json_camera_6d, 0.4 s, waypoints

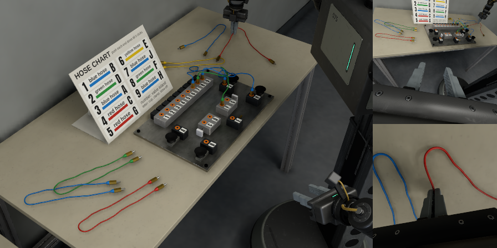R 235 -459 2305, -1 74 67, 92 28 -29, 2. L 298 173 1165, -44 -13 89, 86 -33 38, 40. Base. Camera 1232, 1 -74 -67
{"right": {"position": [0.235, -0.459, 2.305], "rotation": [0.403, -0.609, 0.683, 0.915, 0.279, -0.291], "gripper": 0.002}, "left": {"position": [0.298, 0.173, 1.165], "rotation": [-0.239, -0.936, -0.259, 0.864, -0.326, 0.384], "gripper": 0.040}, "base": [0.000, 0.000, 0.000]}

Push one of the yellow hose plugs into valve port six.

{"right": {"position": [0.236, -0.460, 2.306], "rotation": [0.402, -0.609, 0.684, 0.916, 0.279, -0.290], "gripper": 0.000}, "left": {"position": [0.298, 0.174, 1.165], "rotation": [-0.239, -0.936, -0.259, 0.864, -0.326, 0.384], "gripper": 0.040}, "base": [0.000, 0.000, 0.000]}
